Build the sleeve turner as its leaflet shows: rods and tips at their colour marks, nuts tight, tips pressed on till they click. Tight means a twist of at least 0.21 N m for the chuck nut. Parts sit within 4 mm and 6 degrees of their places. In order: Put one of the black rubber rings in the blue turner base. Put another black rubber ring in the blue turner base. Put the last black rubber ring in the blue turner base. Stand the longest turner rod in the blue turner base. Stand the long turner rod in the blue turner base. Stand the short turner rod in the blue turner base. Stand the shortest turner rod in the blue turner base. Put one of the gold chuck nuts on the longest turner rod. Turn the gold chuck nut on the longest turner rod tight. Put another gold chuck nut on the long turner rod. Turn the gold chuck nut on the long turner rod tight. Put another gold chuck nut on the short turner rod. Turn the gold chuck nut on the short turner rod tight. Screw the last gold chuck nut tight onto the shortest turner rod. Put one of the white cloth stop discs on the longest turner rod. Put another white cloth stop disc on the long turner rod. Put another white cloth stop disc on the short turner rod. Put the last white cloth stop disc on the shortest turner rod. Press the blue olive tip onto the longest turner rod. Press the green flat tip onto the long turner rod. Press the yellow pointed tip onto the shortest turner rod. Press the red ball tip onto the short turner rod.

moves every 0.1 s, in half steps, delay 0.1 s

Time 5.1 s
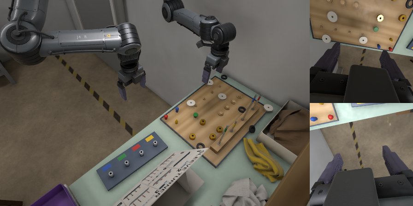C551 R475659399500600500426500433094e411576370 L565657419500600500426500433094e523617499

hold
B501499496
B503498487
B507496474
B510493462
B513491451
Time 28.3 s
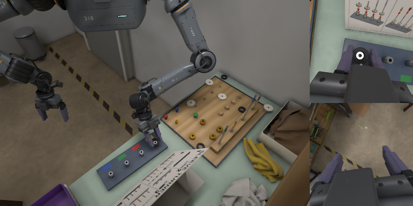C551 R382687384498597475400500509094e315593417 L499707362534579448420495440039e552640427

L503512503
L502512501
L502512501
L499512502
L499512502
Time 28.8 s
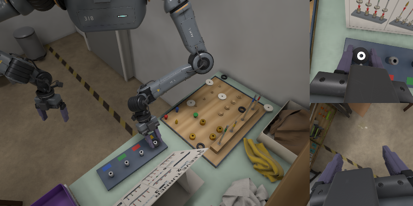C551 R382687384498597475400500509094e315593417 L499710362536579450420499440039e550641427

L500512500
L500510500
L500510500
L500508500
hold
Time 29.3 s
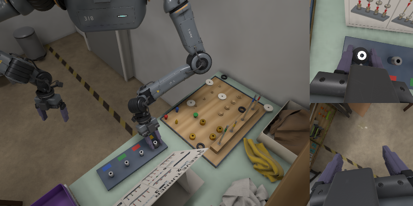C551 R382687384498597475400500509094e315593417 L499713362536579451420499440039e549643429

hold
L500500500500500500514
L500500500500500500513
hold
hold
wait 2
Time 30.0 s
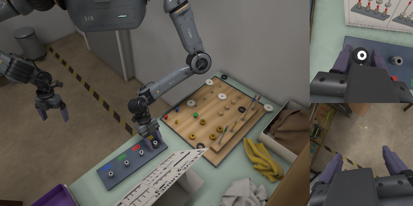C551 R382687384498597475400500509094e315593417 L499713362536579451420499440052e549643430

L499500502
L494494506
L487484513
L480472521
L475460530
L483452526500494500500
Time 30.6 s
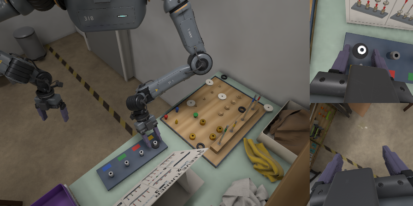C551 R382687384498597475400500509094e315593417 L496710365536579450420499440052e549640424

L494448513503488499500
L509446492503484499500
L522448478500480500500
L535456484500476500500
L542466499500472500500
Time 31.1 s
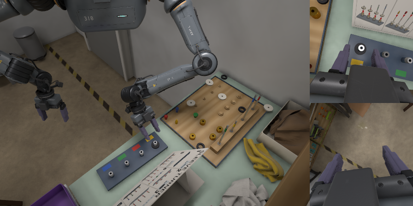C551 R382687384498597475400500509094e315593417 L496697367541579454426500433052e551630411

L554476520500468500500
L567486541501464498500
L574494556501462498500
L579500568500462500500e556492546
L580504577500462500500e566506581
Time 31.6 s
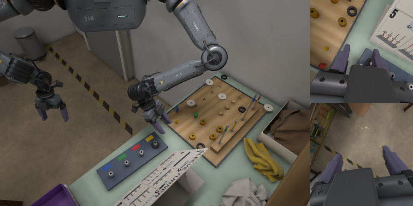C551 R382687384498597475400500509094e314593417 L513690373554579470452499412052e559623411

L580506583503464499500e563510597
L578510583502464501500e554502592
L576514582500464500500e548492579
L575514584501464498500
L575514586501464498500
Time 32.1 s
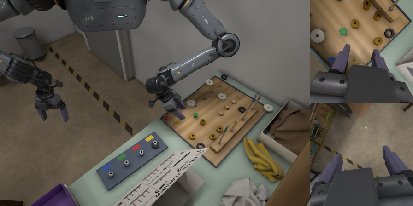C551 R382687384498597475400500509094e315593417 L535692395560579491485500401052e576623434

L574514583500464500500
L575514586500464500500
L573512585501466498500
L569510584501466498500
L567510585500464500500e517482564
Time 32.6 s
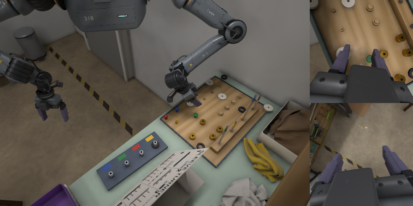C551 R382687384498597475400500509094e315593417 L554696417560579510516500401052e585616451

L565510583500466500500e512486571
L555510569501472498500e505490556
L543508548501478498500e501496542
L534508537500482500500e494502551
L536508539500482500500e488508568
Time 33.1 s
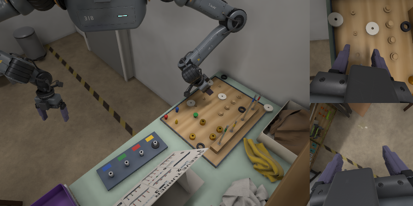C551 R382687384498597475400500509094e315593417 L572699438554579529547500412052e588613466

L537506546500480500500e480510580
L541506549500480500500e474510584
L543506550501480498500e466512584
L550508559501474498500e451520591
L562508573500470500504e432528598
